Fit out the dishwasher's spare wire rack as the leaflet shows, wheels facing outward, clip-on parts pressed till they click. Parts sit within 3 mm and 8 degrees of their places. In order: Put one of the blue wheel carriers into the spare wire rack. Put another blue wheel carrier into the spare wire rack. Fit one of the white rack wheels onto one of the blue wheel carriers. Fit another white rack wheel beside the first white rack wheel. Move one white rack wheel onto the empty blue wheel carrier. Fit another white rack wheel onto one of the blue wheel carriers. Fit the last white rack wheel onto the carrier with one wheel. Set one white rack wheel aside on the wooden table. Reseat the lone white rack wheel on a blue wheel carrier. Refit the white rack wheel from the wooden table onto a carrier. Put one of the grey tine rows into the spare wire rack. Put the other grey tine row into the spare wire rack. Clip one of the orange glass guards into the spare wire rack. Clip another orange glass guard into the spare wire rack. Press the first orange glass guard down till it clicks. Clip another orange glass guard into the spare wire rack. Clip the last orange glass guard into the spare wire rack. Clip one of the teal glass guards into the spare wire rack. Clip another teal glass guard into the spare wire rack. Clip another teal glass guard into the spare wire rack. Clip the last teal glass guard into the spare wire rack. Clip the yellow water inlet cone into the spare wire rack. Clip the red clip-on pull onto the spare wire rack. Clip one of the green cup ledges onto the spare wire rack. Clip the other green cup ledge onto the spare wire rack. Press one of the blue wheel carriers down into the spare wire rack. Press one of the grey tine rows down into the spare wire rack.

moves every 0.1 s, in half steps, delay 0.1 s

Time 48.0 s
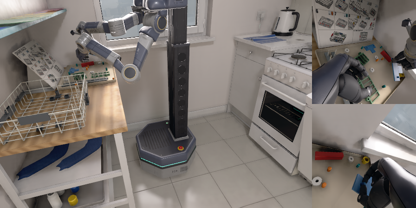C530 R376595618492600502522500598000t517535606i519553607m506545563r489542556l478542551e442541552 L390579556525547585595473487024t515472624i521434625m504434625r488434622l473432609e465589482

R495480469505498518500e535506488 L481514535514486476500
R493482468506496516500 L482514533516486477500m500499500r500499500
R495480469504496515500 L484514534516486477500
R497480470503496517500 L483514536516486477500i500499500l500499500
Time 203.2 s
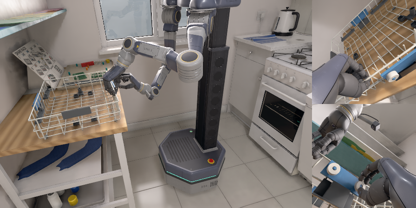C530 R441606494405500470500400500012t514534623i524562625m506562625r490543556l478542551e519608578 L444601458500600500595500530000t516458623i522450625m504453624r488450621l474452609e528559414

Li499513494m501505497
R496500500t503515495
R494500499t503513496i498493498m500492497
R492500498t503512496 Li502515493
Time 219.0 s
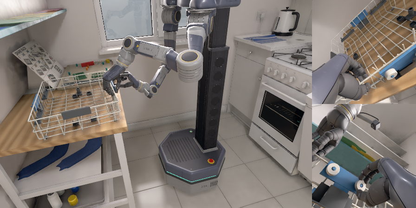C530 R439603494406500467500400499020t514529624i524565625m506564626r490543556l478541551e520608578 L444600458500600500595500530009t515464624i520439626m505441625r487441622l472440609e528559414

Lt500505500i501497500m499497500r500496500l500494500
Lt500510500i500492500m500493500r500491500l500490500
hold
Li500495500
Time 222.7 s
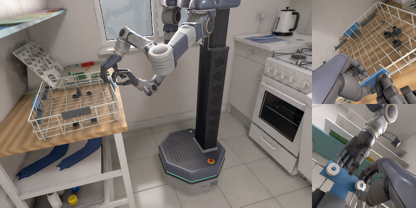C530 R439600494406500467500400499020t514529624i524565625m506564626r490543556l478541551e520609579 L437595482500600500594500535016t515467624i521437625m504437625r488438621l472436609e504555425

Lm500504500r500504500l500505500
Lt500497500i500504500m500505500r500504500l500505500
Lt500496500i500504500m500505500r500504500l500505500
Lt500496500i500504500m500505500r500504500l500505500
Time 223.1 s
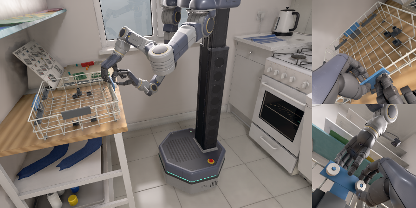C530 R439600494406500467500400499020t514529624i524565625m506564626r490543556l478541551e520609579 L437595482500600500594500535008t515464624i521442625m504442625r488443621l472442609e504555425

Lt500496500i500504500m500505500r500504500l500504500
Lt500501500i500505500m500500499r500505500l500503500
Lt500495498i500501499m500501499r500501500
Lt501488496i499503498m500502499r500501499
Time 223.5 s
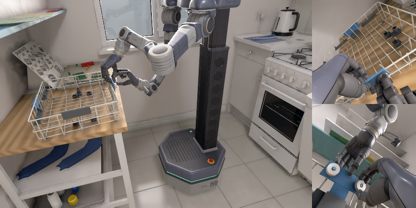C530 R439600494406500467500400499020t514529624i524565625m506564626r490543556l478541551e520609579 L437595482500600500594500535004t515464625i521445626m504445625r488447622l472447609e504555425

Lt501483494i499504498m500503499r500502499
Lt501485495i499506498r500502499
Lm500504498
Lr501503499
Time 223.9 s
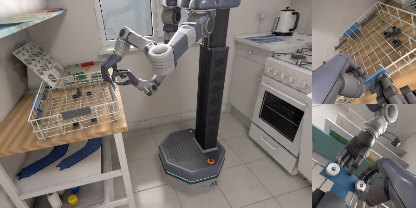C530 R439600494406500467500400499020t515529624i524565625m506564626r490543556l478541551e520609579 L437595482500600500594500535002t515461624i520445625m504445625r487446622l472447609e504555425

hold
Rt502509497i499494498m500493497
Rt502507498i499495499m500495498
Rt501502500i500498500m500498500
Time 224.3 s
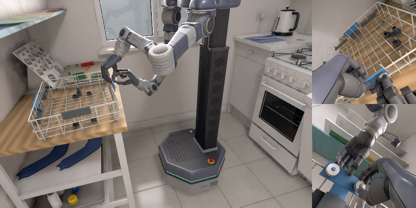C530 R439600494406501467500400499013t514535623i524564625m506563625r490543556l478541551e520609579 L437595482500600500594500535002t515461624i520445625m504445625r488446622l472447609e504555425

Rt500499500i500501500m500501500
Rt500498500i500502500m500502500
Rt500496500i500503499m500503499
Ri500503500
Rt500496501i500501500m500502500
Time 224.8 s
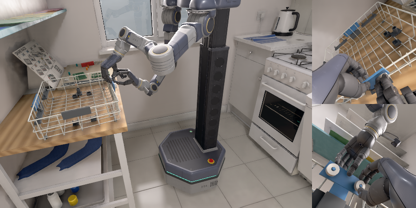C530 R439600494406501467500400499016t514534622i524566625m506565625r490543556l478541551e520609579 L437595482500600500594500535002t515461624i520444625m504445625r488445622l472447609e504555425

Rt500496501
Rt500492501i500502500m500505500r500500501l500500501
Rt501487502i500504500m500506500r500497503l500499503
R502500501t501485502i500504500r500498506
R504498502t501492501i500503500m500502500r500500504l501498505
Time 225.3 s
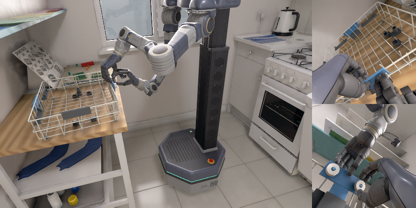C530 R439600494406501467500400499028t514527623i524569625m506571625r490542557l478541552e520609579 L437595482500600500594500535002t515461624i520445625m504445625r488446622l472447609e504555425

R505498503t500498500i500502500m500501500r500500503l500500503
R509498504t500501500r500500502l500500503
R516500508i500501500r500500502l500500502
R525508512r500500502
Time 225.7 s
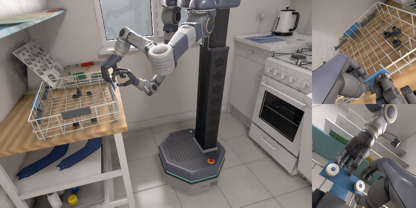C530 R440600494406500467500400499038t515520624i524573625m506573625r490541562l478540557e521609580 L437595482500600500594500535002t515461624i520445625m504445625r488446622l472447609e504555425

R532516513r500500502l501500501
R522512509r500500502l501500501
hold
Rr500499501l500499501
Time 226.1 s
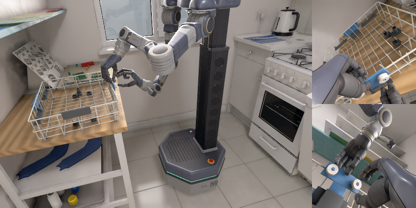C530 R445602496406501467500400499038t515520624i524573625m506573625r490541565l479540558e523609582 L437595482500600500594500535002t515461624i520445625m504445625r488446622l472447609e504555425

R502498501
Lt501488496m501505498r500504498
hold
L501496503
L501492503
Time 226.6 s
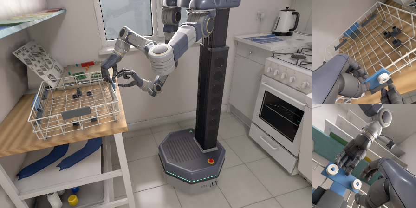C530 R445602496406500467500400499038t515520624i524573625m506573625r490540566l479539559e523609582 L437595482500600500594500535002t515462624i520445625m504445625r487446622l472447609e504555425

L501488503498500499500e492486503
L502484505496500498500e489480504
L500480504496500498500
L501478503496502498500
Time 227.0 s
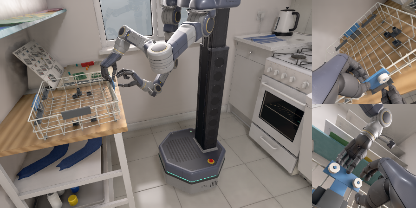C530 R445602496405500467500400499038t515520624i524573625m506573625r490540566l479539559e523609582 L437593483501600499594499535002t515462624i520445625m504445625r487446621l472447609e503553426

L501482503497502496500
L499488502t500487495i500506498r500501500
L499492502498500499500
L502496501
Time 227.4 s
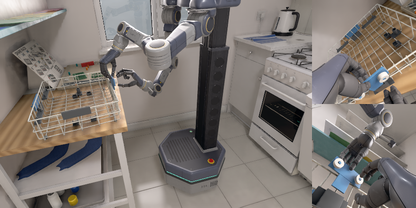C530 R445602496406500467500400500038t515520624i524573625m506573625r490540566l479539559e523608582 L437589483503600497594498534001t516462624i520445625m504446625r487447621l472447609e501550427

hold
hold
L504502502499504502500
L504504502500508504500
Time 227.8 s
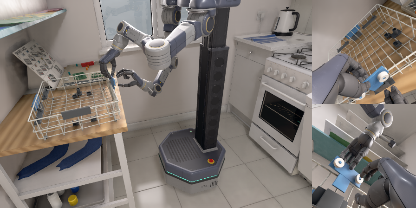C530 R445602496406500467500400500038t515520624i524573625m506573625r490540566l479539559e523608582 L437589483503600497594498534001t516461624i521444625m504446625r487447621l472447609e501550427

L504504502500510504500
L502502501500510504500
L502504501497510505500
L504504502497510505500
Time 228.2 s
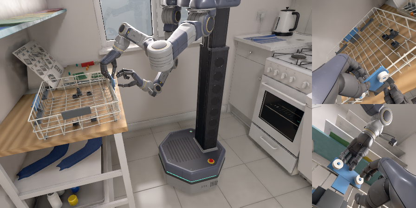C530 R445602496406500467500400499038t515520624i524573625m506573625r490540566l479539559e523608582 L437590483500600497596501527001t516461624i521444625m504446625r487447621l472447609e503551425

L504502502
hold
hold
L499500502
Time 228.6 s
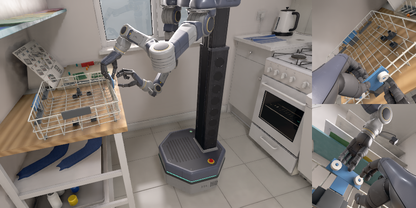C530 R445602496406500467500400499038t515520624i524573625m506573625r490540566l479539559e523608582 L437591483497600496597504523001t516461624i521444625m504446625r487447621l472447609e505552424

L498502504
L500504504
L501506503
L502508501
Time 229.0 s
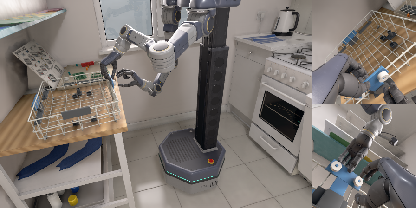C530 R445602496406500467500400499038t515520624i524573625m506573625r490540566l479539559e523608582 L437592483497600496597504523001t516461624i521444625m504446625r487447621l472447609e505552424

L502510501t499488496i500507497r500502499
L501510503
L501510503
hold
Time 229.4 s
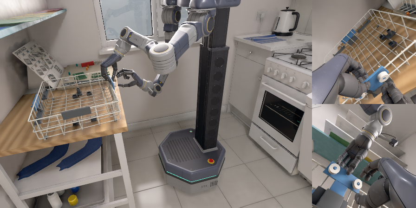C530 R445602496406500467500400499038t515520624i524573625m506573625r490540566l479539559e523608582 L437594483497600496597504523001t516461624i521444625m504446625r487448621l472447609e505554424

hold
hold
R497504501t500505500i500496500m500495500
R494508499500498500500t500509500i500491500m500491500
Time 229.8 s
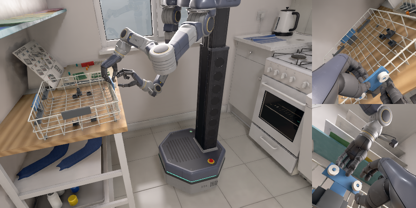C530 R445602496406500467500400500037t515520624i524573625m506573625r490540566l479539559e523608582 L437595483497600496597504523001t516461624i521444625m504446625r487448621l472447609e505554424

R491510500t500502500i500499500m500499500
R492510503499496502500t501506499i499498500m500498499r500500499l500500499
R493508501t500503500i500495500m500495500r500500501l501500500
R494508499500498500500i500496500m500495500 Lt499491497i500505498m500503498r501501500
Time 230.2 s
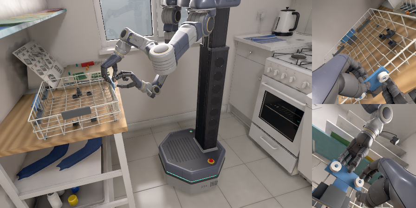C530 R443605496406500465500400500025t515527624i524568625m506568625r490540565l479539559e522608581 L437595483497600496597504523001t516461624i521444625m504446625r487448621l472447609e505554424

Rt500502500i500495500m500496500r500500501l500500501 L502500501t500497499i500502499m500501499r500501500
Rt500503500i500495500m500495500 Lt500501500i500499500m500499500r500499500l500499500
R501498503t500503500 Lt500502500i500498500m500498500r500498500l500497500
Rt500503500i500495500m500495500 Lm500498500
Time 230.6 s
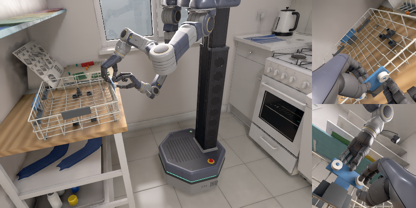C530 R442606495406500465500400499015t515531624i524561625m506561625r490540566l479539560e521608581 L437595483497600496597504523004t516463624i521443625m504445625r487447621l472447609e505554424

Rt500503500i500496500m500496500
Rt500504500 Lt500504500i500496500m500495500r500493500l500493500
Ri500498500 Lt500505500m500494500r500492500l500491500
Rt500504500 Lr500493500l500493500
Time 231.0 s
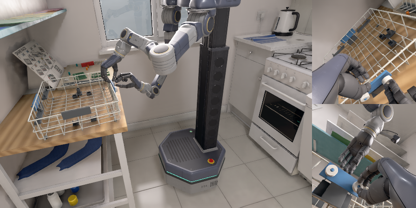C530 R442606496406500465500400499006t515535624i524557625m506556625r490540566l479539560e521608581 L437595483497600496597504523010t516465624i521440625m504441625r487442621l472441609e505554424

Rt500503499i499497499m500498499r500500499l500500499 Ll500496500
Rt500502500i500499500m500499500l501500500 Lt499501500
Rt500503499i500498499m500498499l500500499
Rt500508498i499497499m500496499r500500498l500501498
Rt499499500i500501500m500501500r500500501l500501500
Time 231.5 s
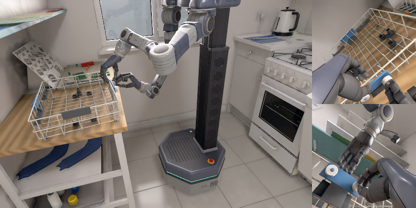C530 R442606496406500465500400499001t516538624i524554625m506555625r490540566l479539559e521608581 L437595483497600496597504523016t515469624i521438625m504438625r487437621l473435609e505554424

Rt499497501r500500501l500500501
Rm500503501
hold
hold
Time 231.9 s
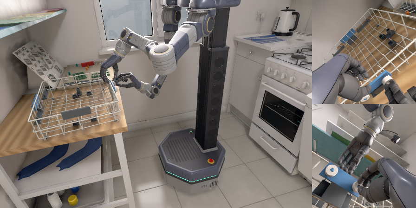C530 R442606496406500465500400499002t515538624i524555625m506556625r490540566l478539560e521608581 L437595483497600496597504523016t515469624i521438625m504438625r487437621l473435609e505554424

hold
hold
R500500500
hold
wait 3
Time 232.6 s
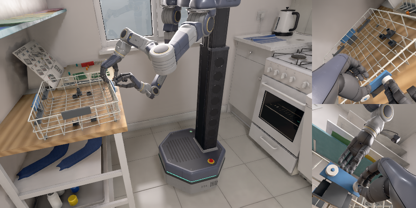C530 R442606495406500465500400499002t515538624i524555625m506556625r490540566l478539560e521608580 L437595483497600496597504523016t515469624i521438625m504438625r487437621l473435609e505554424

L496498500503494499500
L490496497505486498500e488496506
L487500496506482496500
L487502496505484498500
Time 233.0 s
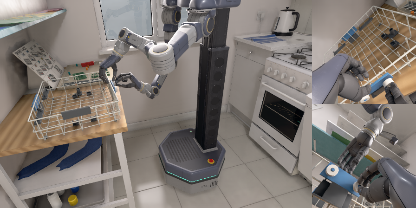C530 R442606495406500465500400499002t515538624i524555625m506556625r490540566l478539560e521609580 L435595482499600498595502530016t515469624i521438625m504438625r487437621l473435609e504554425

L492504498503490499500
L500504500
hold
hold
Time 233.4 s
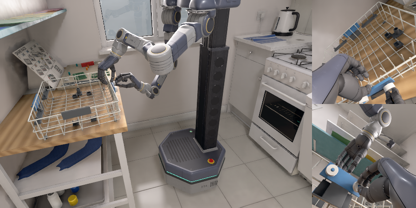C530 R442606495406500465500400499002t515538624i524555625m506556625r490540566l478539560e521609581 L434596482500600500593500536016t515469624i521438625m504438625r487437621l473435609e503555426

L501500503
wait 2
L502504501
L502508501
hold
